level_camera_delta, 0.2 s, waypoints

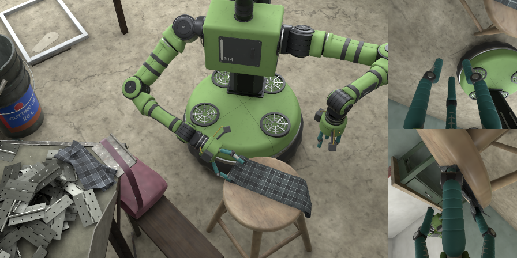R 66 1390 824, 81 31 -50, -26 95 17, 93. L 380 1335 883, 0 100 0, -96 0 -29, 41. Camera 1872, -6 81 58, 100 7 0

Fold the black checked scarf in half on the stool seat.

R505498498500502500501 L500500500
